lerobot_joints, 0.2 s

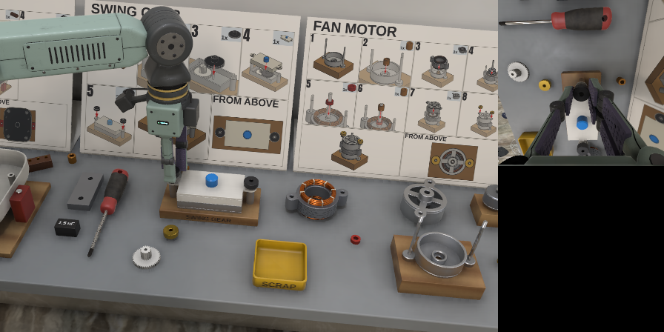R joints -8 111 93 84 68 89 -154, 684 -331 87, 0 0 -100, 98 -21 0, 24. Torso joints 578. Camera -65 -363 686, 78 -11 -62, -10 -99 5
{"j1.pos": -7.6, "j2.pos": 111.5, "j3.pos": 93.4, "j4.pos": 84.3, "j5.pos": 68.4, "j6.pos": 89.1, "j7.pos": -153.7, "grip.pos": 20, "t1.pos": 578.2}

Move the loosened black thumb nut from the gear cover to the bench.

{"j1.pos": -7.7, "j2.pos": 111.2, "j3.pos": 92.5, "j4.pos": 82.6, "j5.pos": 68.7, "j6.pos": 90.5, "j7.pos": -145.9, "grip.pos": 13, "t1.pos": 578.2}
